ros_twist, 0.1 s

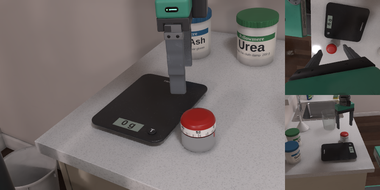R 169 415 1051, 0 0 -100, -36 93 0, 83. Camera 453 -80 1359, -51 68 -52, 83 54 -11

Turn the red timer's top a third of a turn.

twist: {linear: {x: 0.036, y: -0.002, z: -0.050}, angular: {x: 0.04, y: 0.01, z: 0.67}}
gripper: {position: 0.083}
